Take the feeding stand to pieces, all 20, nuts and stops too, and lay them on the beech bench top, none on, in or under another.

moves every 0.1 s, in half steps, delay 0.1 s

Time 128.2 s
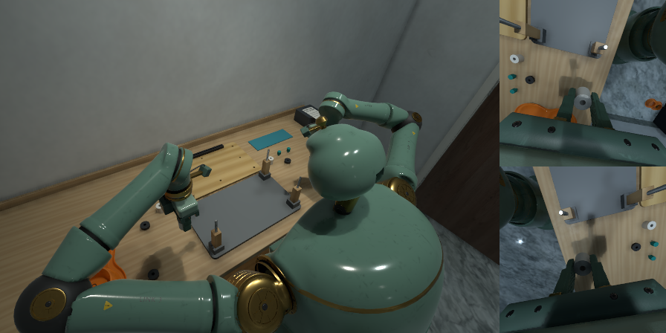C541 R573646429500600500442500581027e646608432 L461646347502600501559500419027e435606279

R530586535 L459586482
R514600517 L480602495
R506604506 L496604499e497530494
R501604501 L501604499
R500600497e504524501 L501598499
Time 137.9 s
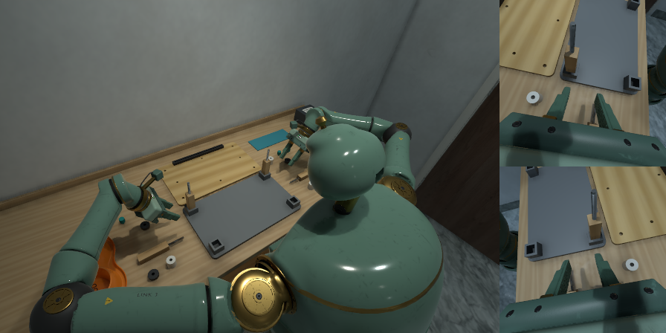C541 R542666449442569457441500581048e639621438 L452667383560568543558500419045e431620288

R438498503471502541500 L516498558531500460500
R456498502479502530500 L512498542522500471500
R477500497487500516500 L509498523511500483500
hold
R499500499499500501503
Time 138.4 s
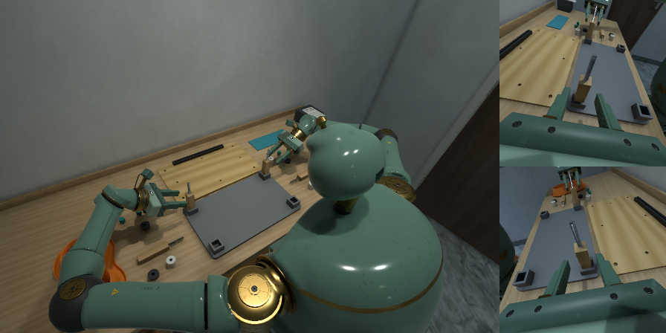C541 R534666449431551449441500581048e634628440 L454667391571549551558500419045e431627293

hold
R501500499500500500495
hold
hold
R487510487 L516510507
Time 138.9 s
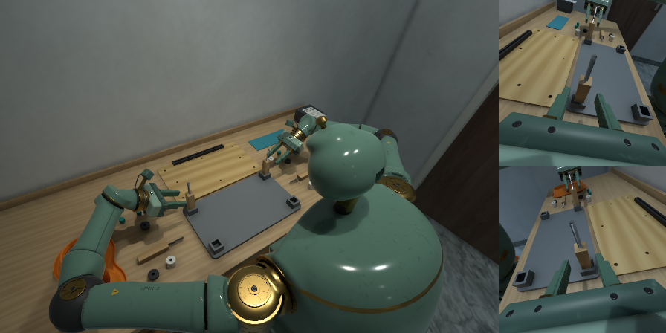C541 R534666449430551449441500581046e634628440 L454667390571549551558500419045e431627293

R474520478 L528520517
R471522478 L531522522
R476518482 L527518521
R484508487 L517510511
hold
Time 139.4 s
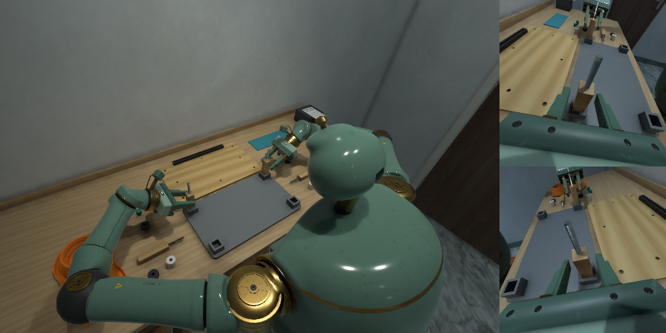C541 R528671445431551449441500581046e630631441 L461672395571549551558500419045e431630298

hold
R503500500500502500460 L501498499501500501460
R503500500500500500460 L501498499501500501460
R501498499500500500460 L501498499500500500467
R499498499500500500490
